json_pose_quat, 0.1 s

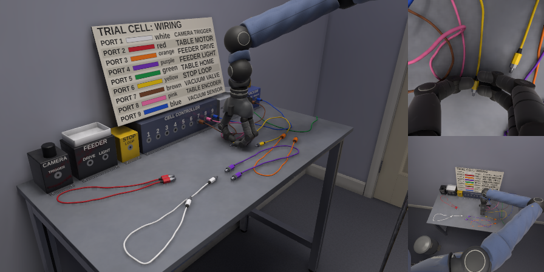R 595 -461 5, 0 -1 -100, -94 34 0, 5, tips 0 -16 159, 15 11 161, -15 13 160. Camera 329 552 505, 33 -85 -41, -93 -36 0
{"arm": {"position": [0.595, -0.461, 0.005], "rotation": [0.002, 0.574, -0.819, 0.003], "gripper": 0.005, "thumb": [0.000, -0.016, 0.159], "index": [0.015, 0.011, 0.161], "middle": [-0.015, 0.013, 0.160]}}

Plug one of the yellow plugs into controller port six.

{"arm": {"position": [0.595, -0.462, 0.004], "gripper": 0.000, "thumb": [0.000, -0.012, 0.156], "index": [0.015, 0.009, 0.159], "middle": [-0.015, 0.009, 0.159]}}
